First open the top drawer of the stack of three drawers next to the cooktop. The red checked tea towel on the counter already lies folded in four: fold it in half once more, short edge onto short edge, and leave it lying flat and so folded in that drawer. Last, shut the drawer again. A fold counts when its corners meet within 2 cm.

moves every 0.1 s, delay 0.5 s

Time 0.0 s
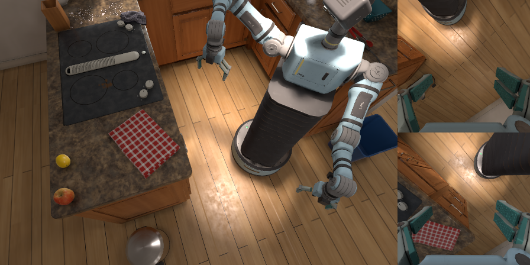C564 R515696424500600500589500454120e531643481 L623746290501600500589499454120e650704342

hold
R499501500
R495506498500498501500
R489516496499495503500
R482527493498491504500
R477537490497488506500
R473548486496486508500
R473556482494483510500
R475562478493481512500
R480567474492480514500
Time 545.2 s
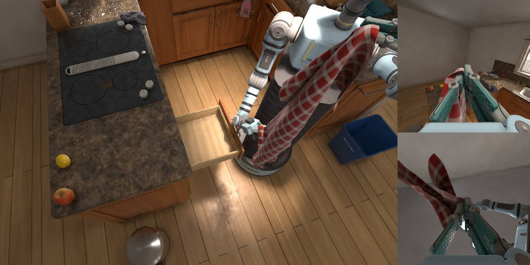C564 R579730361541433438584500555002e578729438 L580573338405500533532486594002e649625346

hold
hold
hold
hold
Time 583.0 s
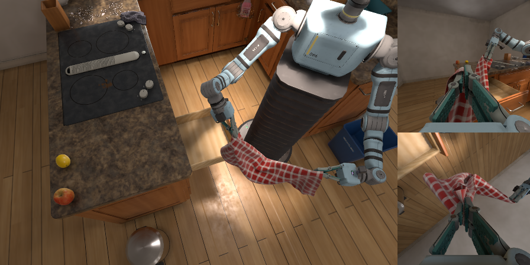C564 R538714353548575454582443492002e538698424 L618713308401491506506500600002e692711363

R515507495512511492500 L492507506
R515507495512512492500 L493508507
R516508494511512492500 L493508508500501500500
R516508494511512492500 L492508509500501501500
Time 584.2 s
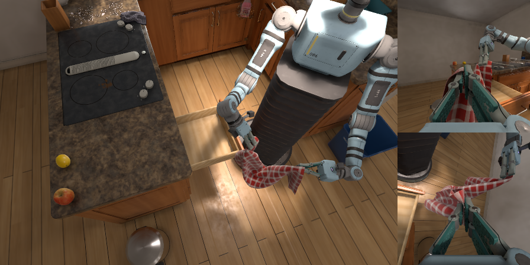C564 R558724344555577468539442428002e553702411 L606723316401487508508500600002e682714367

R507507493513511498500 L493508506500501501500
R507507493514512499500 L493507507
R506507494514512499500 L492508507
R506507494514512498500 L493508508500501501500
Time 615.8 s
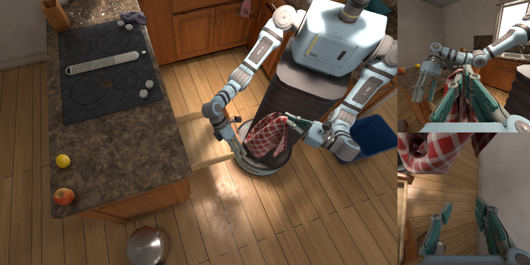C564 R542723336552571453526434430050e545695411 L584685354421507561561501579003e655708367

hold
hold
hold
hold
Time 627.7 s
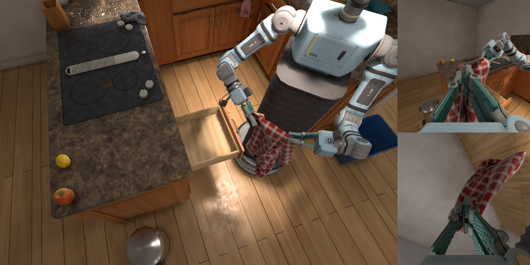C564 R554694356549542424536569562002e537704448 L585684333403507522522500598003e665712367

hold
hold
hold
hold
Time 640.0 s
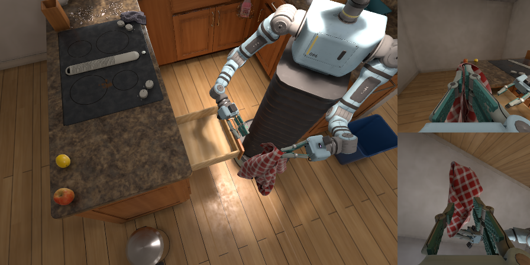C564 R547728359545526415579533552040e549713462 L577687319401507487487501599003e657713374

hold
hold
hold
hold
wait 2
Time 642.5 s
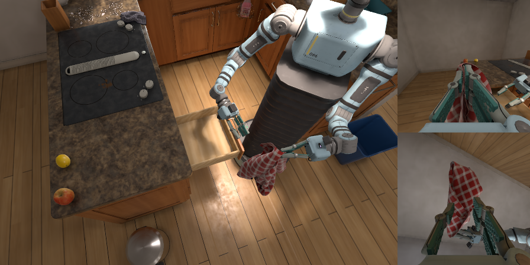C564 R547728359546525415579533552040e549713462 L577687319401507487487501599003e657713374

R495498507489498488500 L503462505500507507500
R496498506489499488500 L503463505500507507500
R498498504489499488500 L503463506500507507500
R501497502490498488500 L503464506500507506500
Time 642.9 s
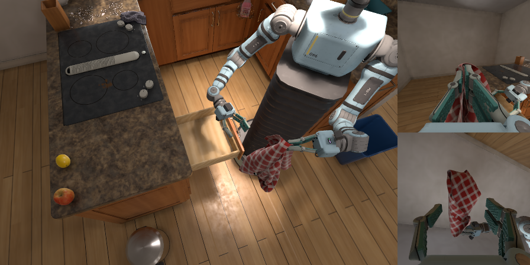C564 R544727362550507414582527550090e549713462 L579672321400500496496500600003e658710368

R507496498492498489500 L503464506500507506500
R513496493494497491500 L504464505501507506500
R516495490495497492500 L505463506501506506500
R516495489495497493500 L505463507501506506500
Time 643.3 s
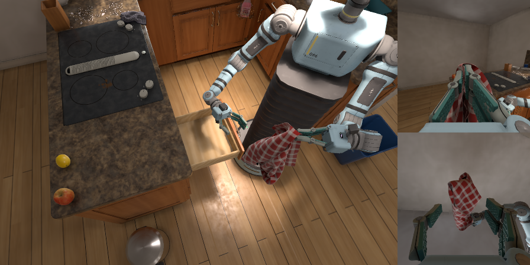C564 R542727365551484415586520547090e550714457 L580656323401491507507500600003e657704360

R516495489495497494500 L504464508501506506500
R515495489496498494500 L504464507501506505500
R515495489496498493500 L504463508501506505500
R514495489496497493500 L504464508502506505500
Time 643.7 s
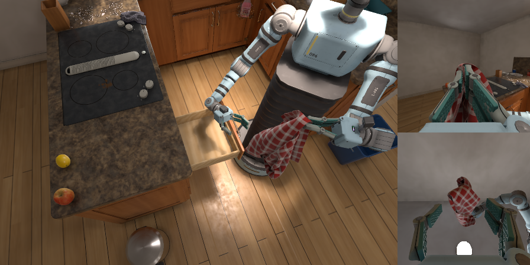C564 R545725364550466420587512548090e553716450 L581641326403483517517500599003e656697353

R515495489496497494500 L504463507502506506500
R515495489496498494500 L504464506502506506500
R515495489496498494500 L503465506501506505500
R513496491496498495500 L503470506501505505500
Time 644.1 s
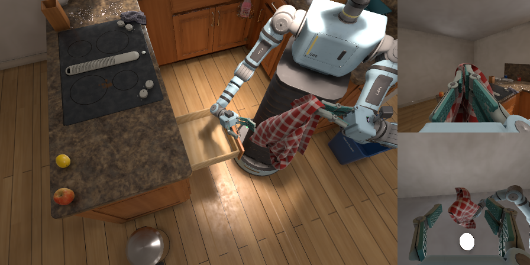C564 R552723359548456424586507551090e558717443 L583625329406477525526500597003e654689348

R508498495498498497500 L502481504
R503499498
L500499501
hold
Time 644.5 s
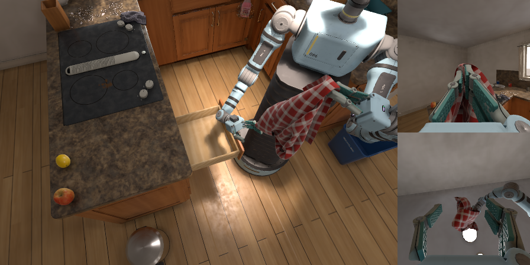C564 R558721354546446429585502553090e562717435 L585610332411469533535500594003e651679343

hold
hold
hold
hold
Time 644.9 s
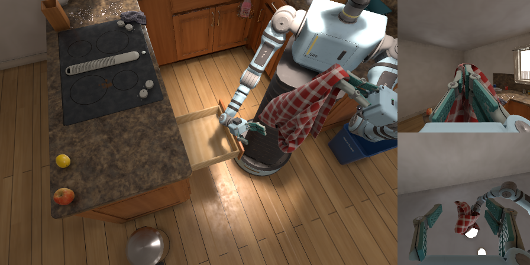C564 R561720352545443432584500555090e564717431 L585604333413466536538501593003e650674342

hold
hold
hold
hold
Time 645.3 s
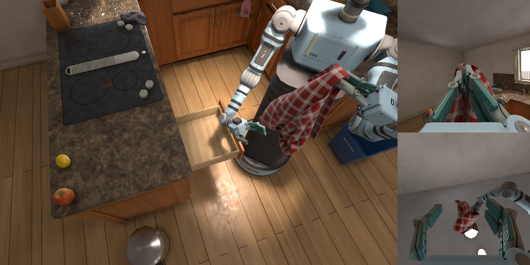C564 R561720352545443432584500555090e564717431 L585604333413466536538501593003e650674342

hold
hold
hold
hold
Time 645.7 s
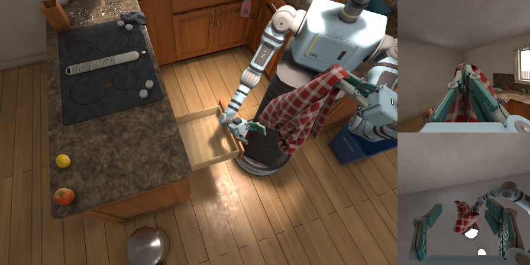C564 R561720352545443432584500555090e564717431 L585604333413466536538501593003e650674342

hold
hold
hold
hold
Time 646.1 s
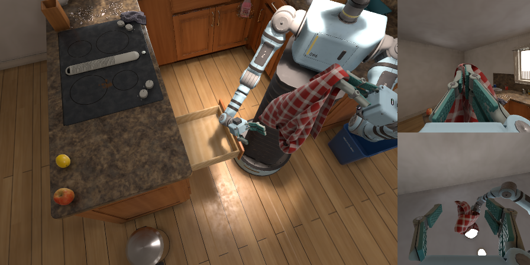C564 R561720352545443432584500555090e564717431 L585604333413466536538501593003e650674342

hold
hold
hold
hold
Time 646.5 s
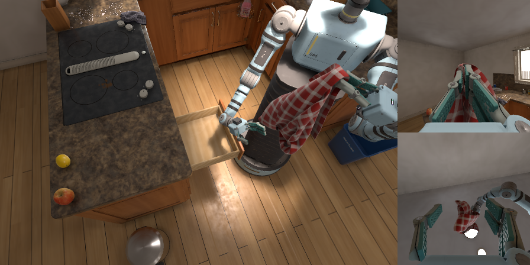C564 R561720352545443432584500555090e564717431 L585604333413466536538501593003e650674342

hold
hold
hold
hold
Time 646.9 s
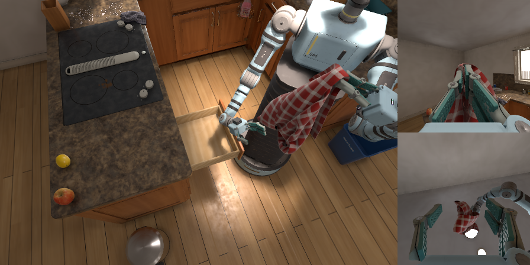C564 R561720352545443432584500555090e564717431 L585604333413466536538501593003e650674342

hold
hold
hold
R500500500510487484460
R500500500520475469460
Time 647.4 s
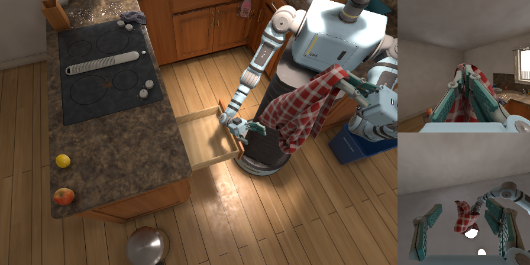C564 R561720352545443432584500555090e564717431 L585604333413466536538501593003e650674342

R500500501524469462460
R500500501524469462473
R500500500525468462500
R501500500524468463500
R500500500525468462500
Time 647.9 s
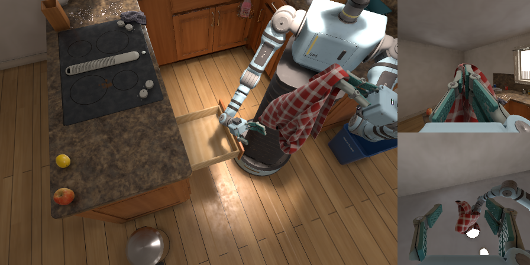C564 R561720352545443432579490560087e564717431 L585604333413466536538501593003e650674342

R500500500525468461500
R500500500524469462500
R500500500524468462500
R500499500524468462500
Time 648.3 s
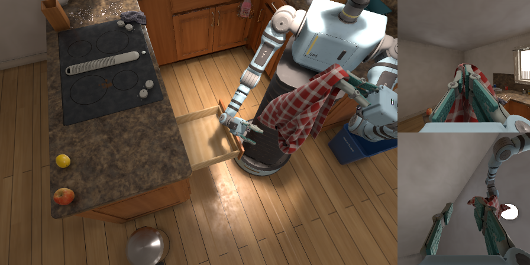C564 R561720352544443431525434571046e564717431 L585604333413466536538501593003e650674342

R500499500522471465500
R501499500515481478500
R501499501506493492500
R500500501
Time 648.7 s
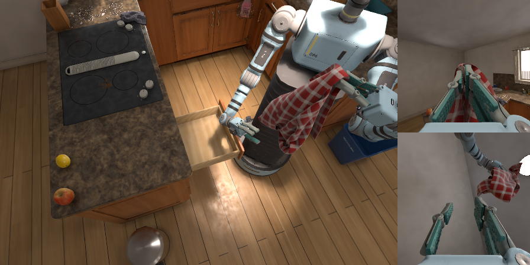C564 R561720352544443431455419538046e564717431 L585604333413466536538501593003e650674342

hold
hold
R497491501502496497500
R493483502504491493500
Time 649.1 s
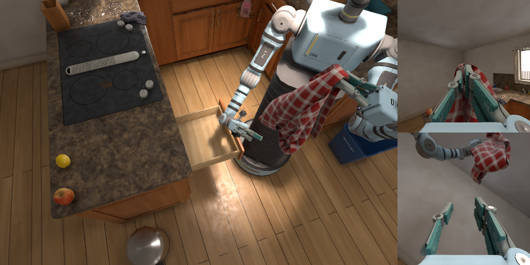C564 R561720352545443431416447490046e563717431 L585604333413466536538501593003e650674342

R491478503505487491500
R490476504505486490500
R489476504505486490500
R488475504505486490500
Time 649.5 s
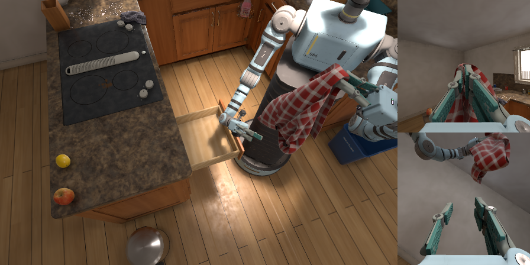C564 R561720353545443431416447489046e564717431 L585604333413466536538501593003e650674342

R488474504506485490500
R489475504506485490500
R492476502505486490500
R496478500505486490500
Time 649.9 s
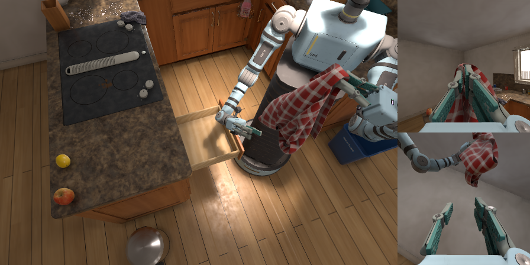C564 R557711354550442435413461469046e560716434 L585604333413466536538501593003e650674342

R503481496505487491500
R510483491505487493500
R513485489504488494500
R513485489504489494500
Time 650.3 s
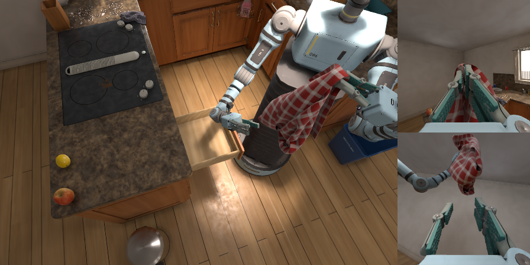C564 R553701355554441441417475449046e556714434 L585604333413466536538501593003e650674342

R512486490504490494500
R510488492503491496500
R506493496502494498500
hold
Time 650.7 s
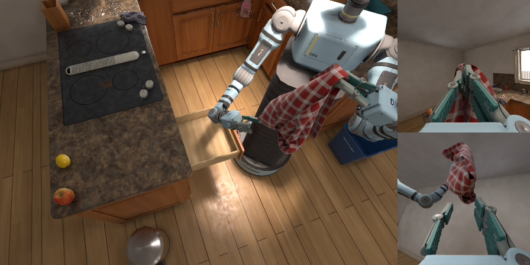C564 R553693353558438447427490432046e555713430 L585604333413466536538501593003e650674342

hold
hold
hold
hold
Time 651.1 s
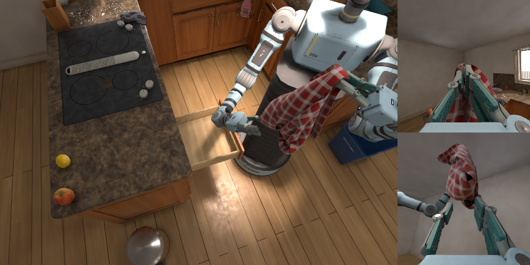C564 R558687349561436453439499421046e556711424 L585604333413466536538501593003e650674342

hold
hold
hold
hold
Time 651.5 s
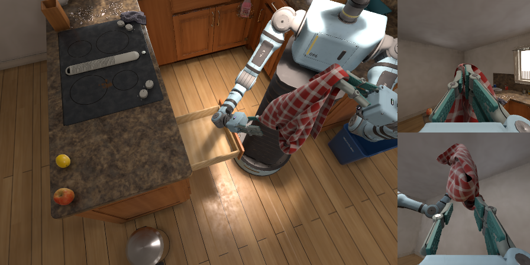C564 R559686349561436454440500420046e556711424 L585604333413466536538501593003e650674342

hold
hold
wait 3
R504495498
R508490496
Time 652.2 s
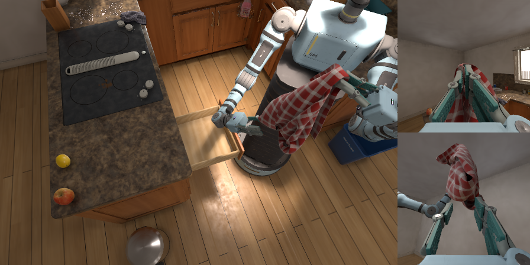C564 R559686349561436454440500420046e556711424 L585604333413466536538501593003e650674342

R510487495
R510488495
R510488495
R509488495
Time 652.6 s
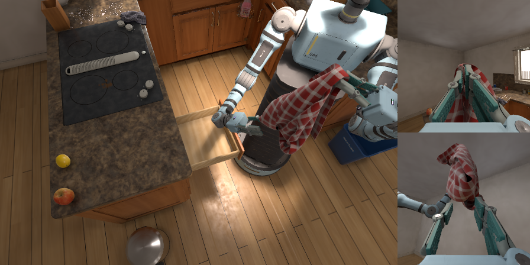C564 R559686349561436454440500420046e556711424 L585604333413466536538501593003e650674342

R509488494
R508489495
R505493497
hold
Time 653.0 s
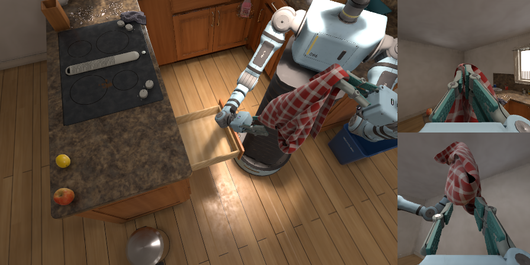C564 R563681346562436454440500420046e559712423 L585604333413466536538501593003e650674342

hold
hold
hold
R501500501
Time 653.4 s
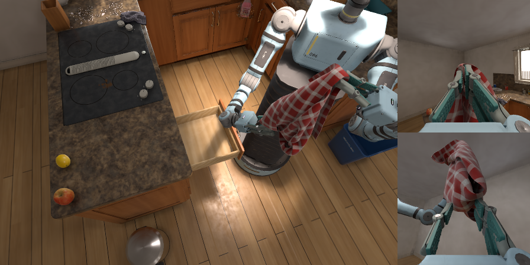C564 R567676344562436454440500420046e561712422 L585604333413466536538501593003e650674342

hold
hold
hold
hold
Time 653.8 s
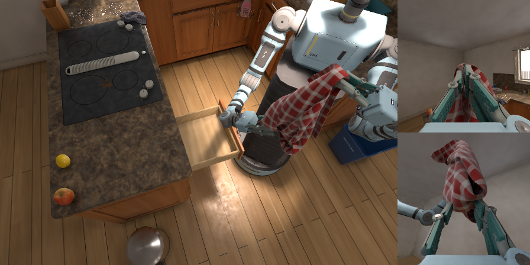C564 R567676344561436454440500420046e561712422 L585604333413466536538501593003e650674342

R500500500500500500490
R500500500500500500490
R500500500500500500490
R500499500500500500490
R500499500499500500490
R500500501500500500490
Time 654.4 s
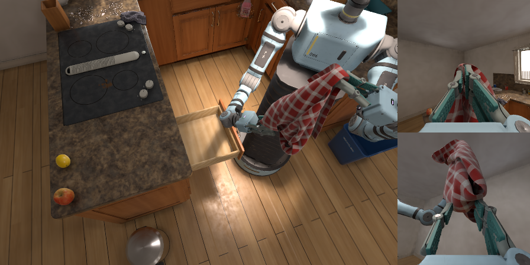C564 R567676344561436454440500420046e562713422 L585604333413466536538501593003e650674342

R500500500500500500490
R500500500500500500490
R501500500500500500492
R501500501500500500495
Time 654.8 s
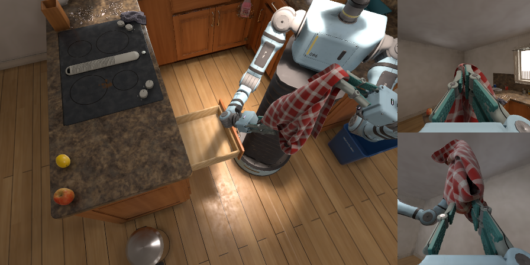C564 R567676344561436454440500420027e561712422 L585604333413466536538501593003e650674342

hold
hold
hold
hold
